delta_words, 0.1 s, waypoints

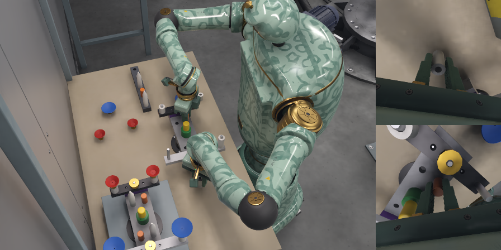R 3 1136 877, 0 100 0, 36 0 93, 16. L 48 1190 647, 0 100 0, -87 0 49, 23. Base. Camera 1223, 1 80 59, 100 -1 0

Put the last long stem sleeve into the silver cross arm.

R down 10 tipaway 0 close 16 L right 1 tipaway 0 close 23 B500500500
